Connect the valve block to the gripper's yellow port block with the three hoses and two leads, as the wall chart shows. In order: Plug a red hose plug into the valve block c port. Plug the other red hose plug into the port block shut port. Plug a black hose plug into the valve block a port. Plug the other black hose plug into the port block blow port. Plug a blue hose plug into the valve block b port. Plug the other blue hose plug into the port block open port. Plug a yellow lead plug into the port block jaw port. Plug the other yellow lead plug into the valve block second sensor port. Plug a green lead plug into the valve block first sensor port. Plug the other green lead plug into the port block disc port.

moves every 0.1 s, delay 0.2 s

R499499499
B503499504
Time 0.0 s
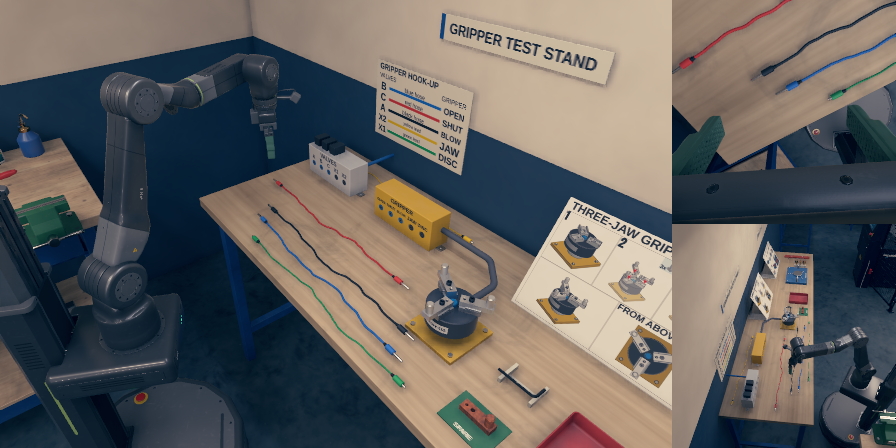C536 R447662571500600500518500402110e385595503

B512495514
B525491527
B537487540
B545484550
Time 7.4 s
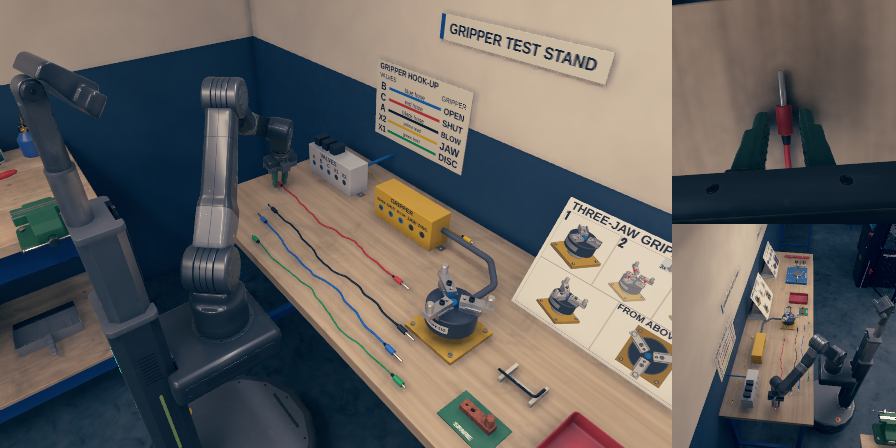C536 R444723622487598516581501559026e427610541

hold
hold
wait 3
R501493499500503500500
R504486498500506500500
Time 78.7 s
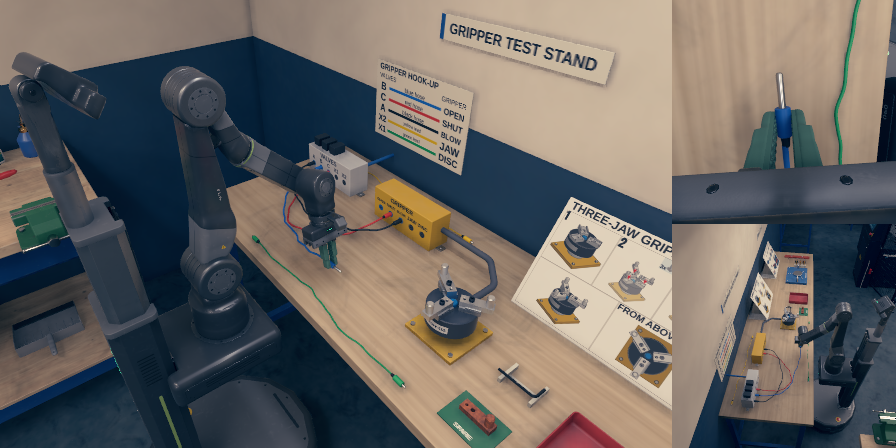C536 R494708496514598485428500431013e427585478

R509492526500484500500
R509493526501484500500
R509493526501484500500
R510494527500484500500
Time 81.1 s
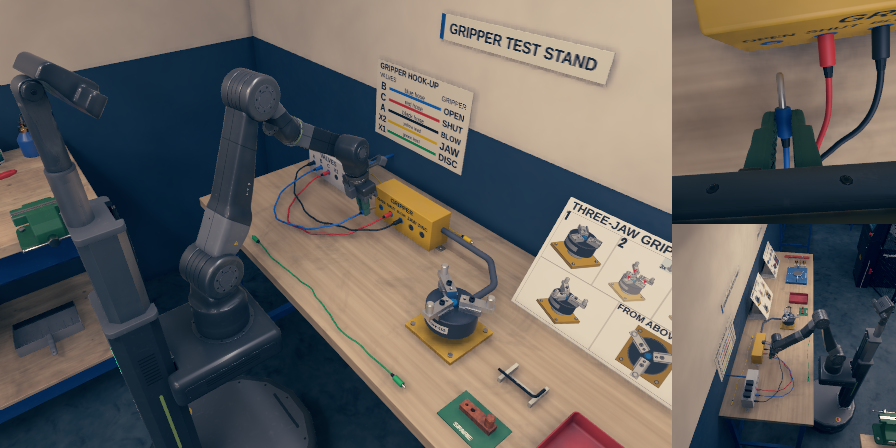C536 R520713559516598512558500419013e452597510

hold
hold
hold
hold
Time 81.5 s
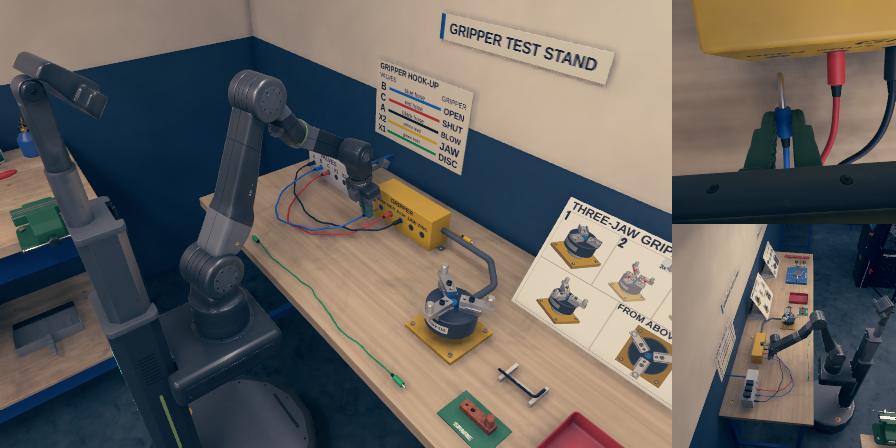C536 R521714559516598513560501420013e453598510

hold
hold
R499498499
hold
R499499499
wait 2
R502499501499500500500
R504499504
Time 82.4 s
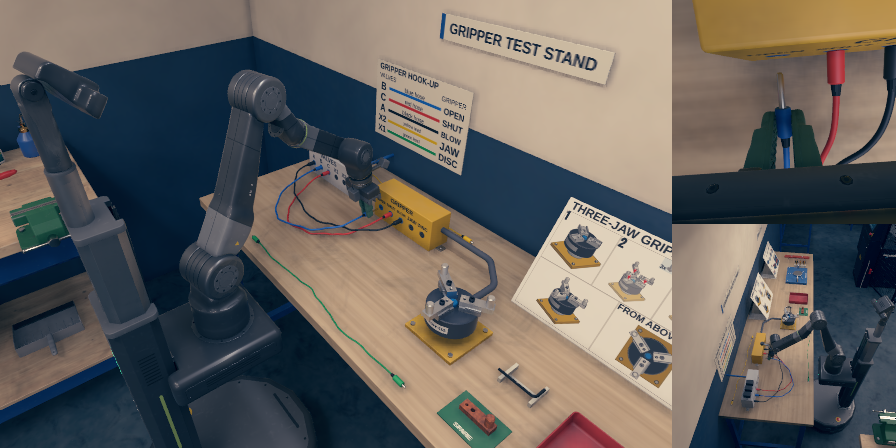C536 R521714559516598513560501420013e453597510

R505500505
R505500504
R505499503
R506498503
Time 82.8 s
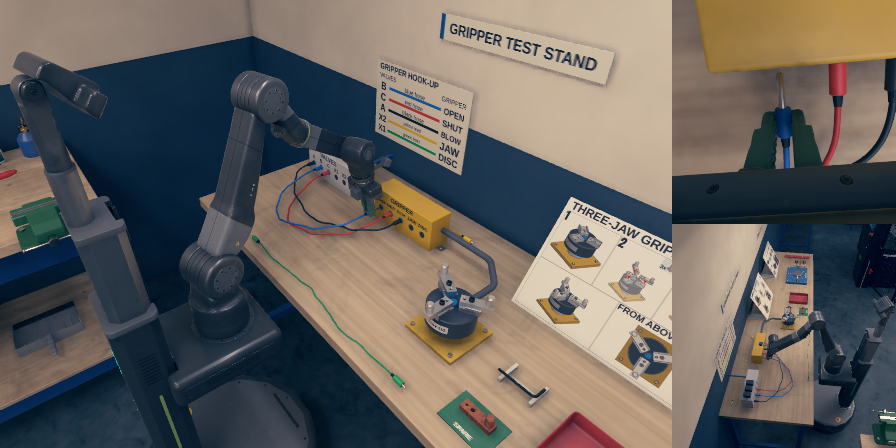C536 R523714561516598512560500420013e455599512

R507499504
R507500504
R506499504
R506499504
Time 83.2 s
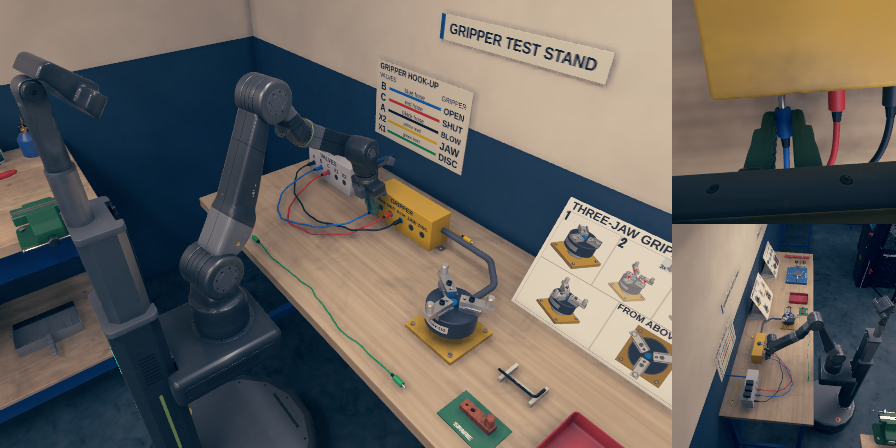C536 R525714563516598512560500420013e456600513

R506499504
R507499505
R509500506
R509500506
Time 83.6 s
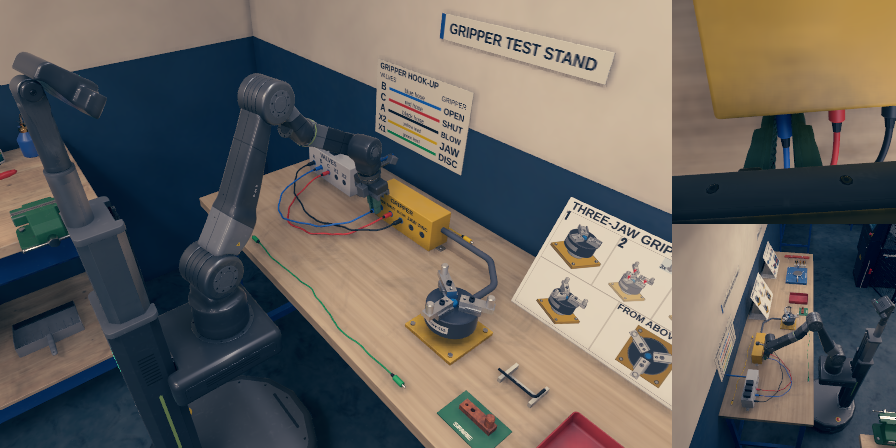C536 R527714564515598511560500420013e458601515

R506500504
R504499503
hold
hold
